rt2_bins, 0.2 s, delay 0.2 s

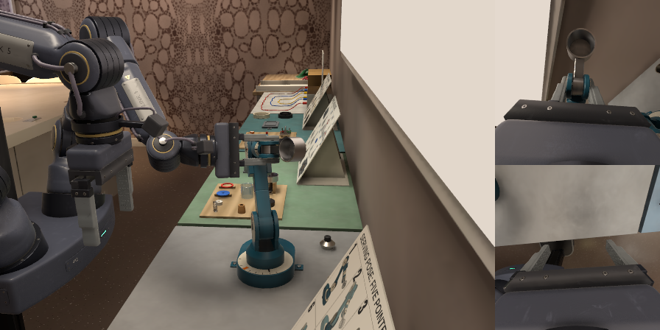R 407 -343 1167, 0 0 -100, 0 -100 0, 110. L 617 -9 1183, 96 26 -4, 3 -26 -97, 35. Base. Camera 708 -935 1443, -15 94 -30, 99 15 -3

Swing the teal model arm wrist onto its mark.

0 128 129 129 128 128 128 0 133 109 120 148 143 125 196 128 128 128
